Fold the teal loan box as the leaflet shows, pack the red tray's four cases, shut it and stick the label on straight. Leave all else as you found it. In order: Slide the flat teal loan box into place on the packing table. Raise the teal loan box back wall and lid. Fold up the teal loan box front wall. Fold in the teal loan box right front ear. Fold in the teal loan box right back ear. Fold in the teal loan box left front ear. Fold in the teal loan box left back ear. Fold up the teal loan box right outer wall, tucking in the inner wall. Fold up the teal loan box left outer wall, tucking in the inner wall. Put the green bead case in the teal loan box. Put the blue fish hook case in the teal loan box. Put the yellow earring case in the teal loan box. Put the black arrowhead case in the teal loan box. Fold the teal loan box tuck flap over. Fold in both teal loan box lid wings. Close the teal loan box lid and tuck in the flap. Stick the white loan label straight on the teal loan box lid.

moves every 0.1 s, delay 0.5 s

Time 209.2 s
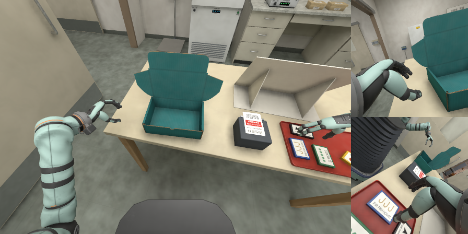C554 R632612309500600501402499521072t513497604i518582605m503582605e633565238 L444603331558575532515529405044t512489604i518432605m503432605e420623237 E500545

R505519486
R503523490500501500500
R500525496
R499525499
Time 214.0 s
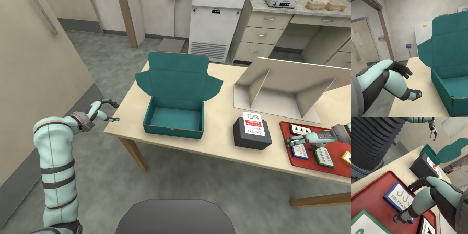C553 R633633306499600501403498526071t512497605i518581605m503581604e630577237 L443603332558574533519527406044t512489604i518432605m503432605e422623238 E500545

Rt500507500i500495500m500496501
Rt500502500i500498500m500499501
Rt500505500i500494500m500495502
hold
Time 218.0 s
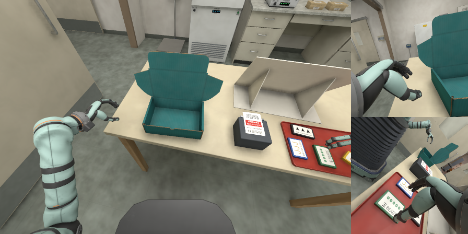C554 R655619296500600500404500527072t513497605i518582605m504582605e632568238 L443603332558574533519527406044t512489604i518432605m503432605e421623237 E500545

R499505499
hold
hold
Rt500502500i500498500m500497500
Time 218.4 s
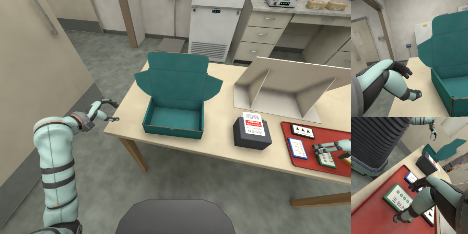C554 R655632296500600500404500527072t513497605i518582605m504582605e630574241 L443603331558574533519527406044t512489604i518432605m503432605e421623237 E500545

Rt500508500i500492500m500491500
Rt500511500i500489500m500488500
Rt500510500i500489500m500488500
Rt500503500i500499500m500499500
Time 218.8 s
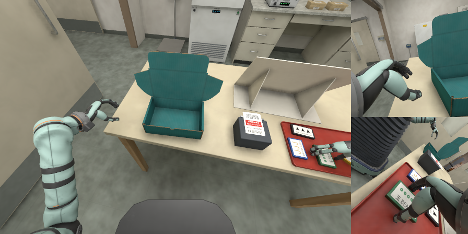C554 R655634296500600500404500528072t513497605i518582605m504582605e629575242 L443603331558574533519527406044t512489604i518432605m503432605e421623237 E500545

R499499499500501500500t500505500i500498500m500499500
Rt500513500i500493500m500497500
Rt501520498i499488499m500494499
hold
Rt501520497i500486499m500492499
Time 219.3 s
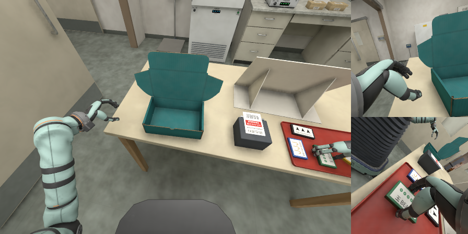C554 R655634296500600500404500527053t513506605i518571606m504571605e629575242 L443603331558574533519527406044t512489604i518432605m503432605e421623237 E500545

R499498499m500491499
R499494499t501520497
R499488499
R499476499
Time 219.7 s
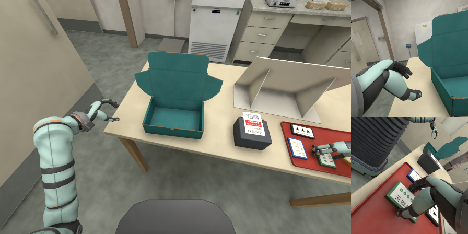C554 R655634296500600500404500528051t513508605i517571605m504572605e629575242 L443603332558574533519527406044t512489604i518432605m503432605e421623237 E500545

R499468499
R499478499
R499492499
R499497499
hold
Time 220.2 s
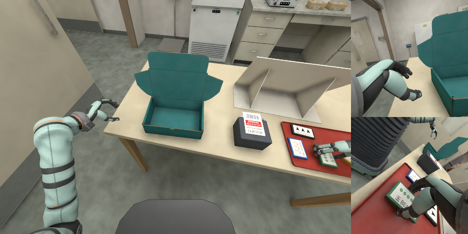C554 R654631296500600500404500528050t513507605i518570606m504571605e630572239 L443603331558574533519527406044t512489604i518432605m503432605e421623237 E500545

hold
R483484503501504500500
R467470508501508500500
R460466508500509500500
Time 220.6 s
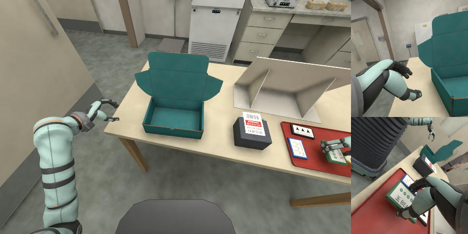C554 R655624296500600500404500528050t513507605i518570606m504571605e632570238 L443603332558574533519527406044t512489604i518432605m503432605e421623237 E500545

R458468509500509501500
R455474511500510501500
R453482512500511501500
R451489512501512501500e501492492
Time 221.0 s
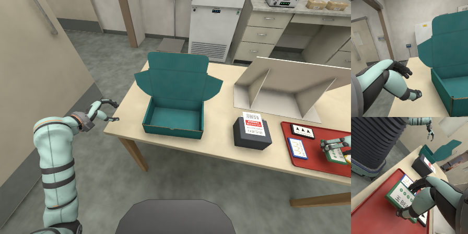C554 R650620298501600501405500532050t513507605i518570606m504571605e633566231 L443603331558574533519527406044t512489604i518432605m503432605e421623237 E500545

R450494511501512501500e501492498
R449496512501512502500
R449497513501512502500
R450498513501512501500
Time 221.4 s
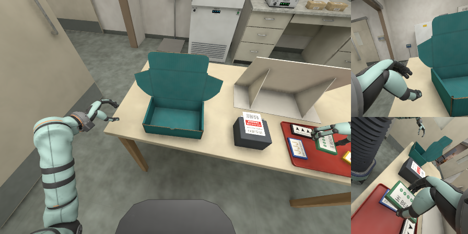C554 R631608303502600500411502546050t513507605i518570606m504571605e635559225 L443603332558574533519527406044t512489604i518432605m503432605e421623237 E500545

R450498512501512501500
R449497512501512501500
R449497512501512501500e497504526
R449497512501512501500e495518530
